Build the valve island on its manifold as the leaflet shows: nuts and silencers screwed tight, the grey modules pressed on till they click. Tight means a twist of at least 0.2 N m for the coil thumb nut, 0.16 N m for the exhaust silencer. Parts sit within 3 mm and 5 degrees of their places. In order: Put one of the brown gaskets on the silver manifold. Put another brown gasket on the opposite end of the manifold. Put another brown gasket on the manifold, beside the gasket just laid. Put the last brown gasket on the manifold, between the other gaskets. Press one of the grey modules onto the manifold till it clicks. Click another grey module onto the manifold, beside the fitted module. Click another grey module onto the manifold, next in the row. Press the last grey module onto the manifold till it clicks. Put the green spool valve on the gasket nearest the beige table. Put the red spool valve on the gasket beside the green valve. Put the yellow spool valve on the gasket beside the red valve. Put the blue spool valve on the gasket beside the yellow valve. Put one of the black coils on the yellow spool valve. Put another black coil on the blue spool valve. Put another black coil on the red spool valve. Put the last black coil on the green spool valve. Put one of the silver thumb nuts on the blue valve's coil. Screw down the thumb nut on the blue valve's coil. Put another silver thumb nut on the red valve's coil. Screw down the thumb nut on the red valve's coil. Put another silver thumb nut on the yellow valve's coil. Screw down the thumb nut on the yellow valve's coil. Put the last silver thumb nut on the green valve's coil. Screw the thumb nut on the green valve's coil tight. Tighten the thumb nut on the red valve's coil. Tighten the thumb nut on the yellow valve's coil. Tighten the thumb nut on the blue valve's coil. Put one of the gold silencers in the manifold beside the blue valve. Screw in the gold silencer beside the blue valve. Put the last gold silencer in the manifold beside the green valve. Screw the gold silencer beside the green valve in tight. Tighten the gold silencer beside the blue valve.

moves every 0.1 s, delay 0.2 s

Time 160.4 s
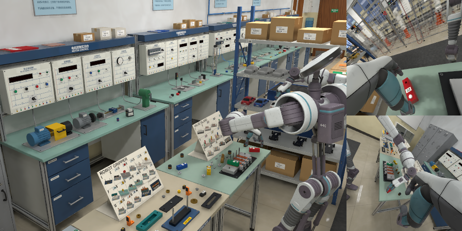C520 R713696881500600500407500463022t524529633i525588635m509554592e824644826 L658775850501600499400501510066t521501653i522383654m509446593e587700758

hold
hold
L502505501501499501500
L504510501501498501500
L504513500
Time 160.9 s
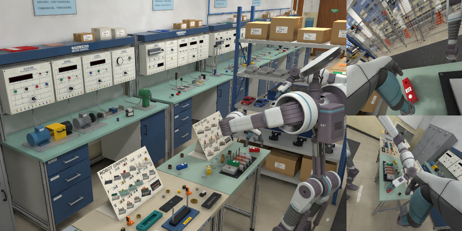C520 R713696881500600500407500463022t524529633i525588635m509554592e824644826 L658775850500600499400500510066t521501653i522383654m509446593e587700758

L501513500e503503500
L501512500
L501509500
L501506500
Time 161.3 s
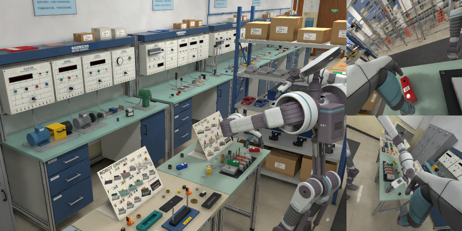C520 R713696881500600500407500463022t524529633i525588635m509554592e824644826 L659780851500600500400500508066t521501653i522383654m509446593e588702758

hold
hold
Lt500498500i500502500
Lt500495500i500506500
Lt500495500
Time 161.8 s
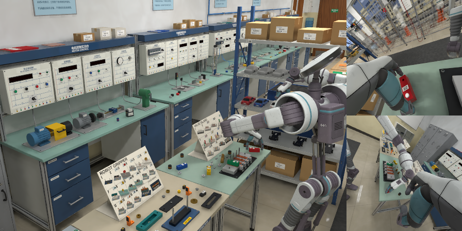C520 R713696881500600500407500463022t524529633i525588635m509554592e824644826 L659782851500600500400500508066t521501653i522383654m509446593e589703758

Lt500495500i500506500
Lt500495500i500506500
Lt500495500i500506500
Lt500501500i500506500
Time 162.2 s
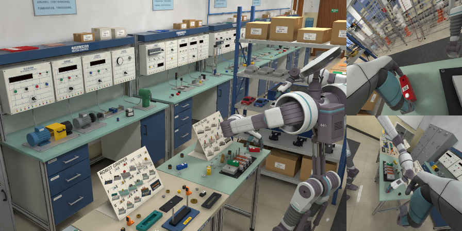C520 R713696881500600500407500463022t524529633i525588635m509554592e824644826 L659782851500600500400500508057t522496653i522390654m509446593e589703758

Lt500495500m500500499
Lt500485500i501514500m500500497
Lt501475499i502521499m500501496
Lt501474499i502523499m500500496
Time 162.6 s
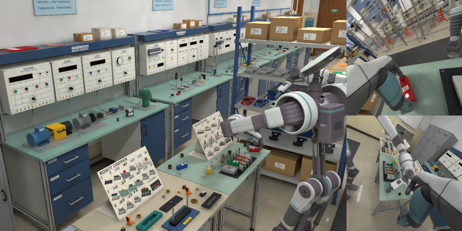C520 R713696881500600500407500463022t524529633i525588635m509554592e824644826 L659782851500600500400500508054t521495653i521394654m509446592e589703758

Lt501473498i502525498m500500496
Lm500500496
Lm500500496
Lt502474498m500500496
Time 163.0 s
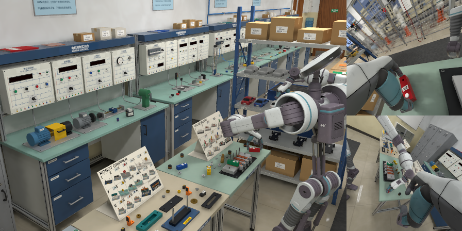C520 R713696881500600500407500463022t524529633i525588635m509554592e824644826 L659782851500600500400500508052t521492653i521394655m509446587e589703758

L500498500500499500500
L500492500500494500500m500500496
L500484500500488500500
L499475500500482500500
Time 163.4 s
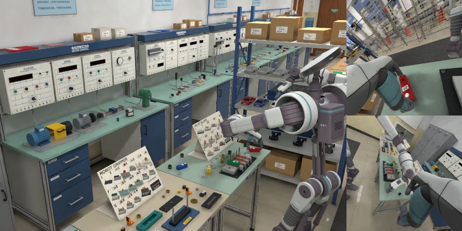C520 R713696881500600500407500463022t524529633i525588635m509554592e824644826 L659782851500600500400500507052t521492653i521394655m509446583e589703758

L499469499500478500500t501474498m500498498e474485484
L499466498501475500500e471482483
L498465497501473499500e472481481
L496469494500473499500e473482479
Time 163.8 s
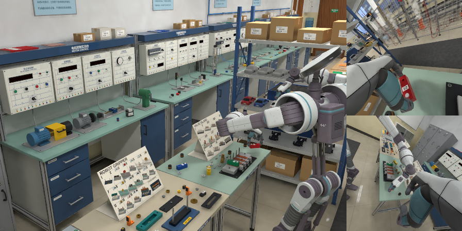C520 R713696881500600500407500463022t524529633i525588635m509554592e824644826 L659769851499600500403499475052t521492653i521394655m509444579e578697752

L493472492500473499500e474481479
L491479486500472499500
L488481483501472500500
L484485479500473500500
